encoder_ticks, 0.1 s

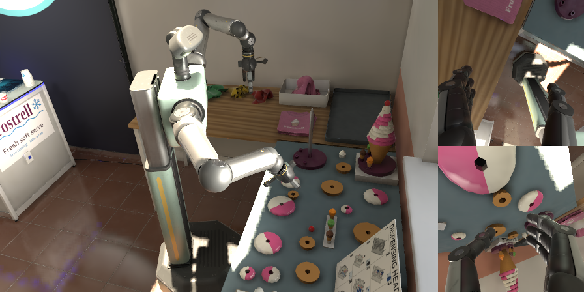R joints 101 76 -121 130 -33 -10 20, 478 -214 891, 41 47 -78, -46 85 26, 54, tips 0 -37 145, 23 35 147, 0 35 146, -23 35 146. L joints 168 60 -139 136 -84 39 -118, 346 319 1108, 0 0 -100, 0 -100 0, 126, tips 0 76 145, 23 -74 147, 0 -74 147, -23 -74 147. Torso joints 706. Base. Camera 255 -1429 1902, -5 83 -55, 100 0 -10
3192,2917,670,3524,1673,1932,2271,54,0,-37,145,23,35,147,0,35,146,-23,35,146,3954,2729,472,3595,1089,2491,709,126,0,76,145,23,-74,147,0,-74,147,-23,-74,147,706,0,0,2048

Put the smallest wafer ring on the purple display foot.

3158,2947,654,3494,1703,1970,2175,54,0,-37,145,23,35,147,0,35,146,-23,35,146,3953,2728,472,3594,1089,2490,709,126,0,76,145,23,-74,147,0,-74,147,-23,-74,147,706,0,0,2048
